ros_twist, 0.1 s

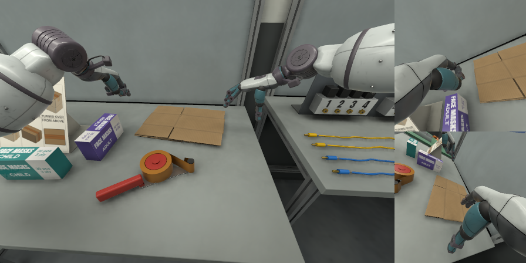R 822 -188 138, 6 16 -99, 52 84 16, 119, tips 21 -14 152, 30 130 154, 6 130 155. L 830 315 173, 7 -8 -99, -99 -10 -6, 0, tips 45 -96 118, 39 -131 153, 8 -50 81. Base. Head 0 38. Camera 265 0 461, 79 0 -62, 0 -100 0

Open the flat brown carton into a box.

right_twist: {linear: {x: 0.113, y: 0.134, z: -0.019}, angular: {x: 0.04, y: -0.09, z: 0.57}}
right_gripper: {position: 0.119}
right_thumb: {thumb_x: 0.000, thumb_y: 0.000, thumb_z: 0.000}
right_index: {index_x: 0.000, index_y: 0.000, index_z: 0.000}
right_middle: {middle_x: 0.000, middle_y: 0.000, middle_z: 0.000}
left_twist: {linear: {x: 0.066, y: -0.013, z: -0.123}, angular: {x: 0.00, y: 0.00, z: 0.00}}
left_gripper: {position: 0.000}
left_thumb: {thumb_x: 0.000, thumb_y: 0.000, thumb_z: 0.000}
left_index: {index_x: 0.000, index_y: 0.000, index_z: 0.000}
left_middle: {middle_x: 0.000, middle_y: 0.000, middle_z: 0.000}
cmd_vel: {linear: {x: 0.000, y: 0.000}, angular: {z: 0.00}}
head: {pan: 0.00, tilt: 0.00}
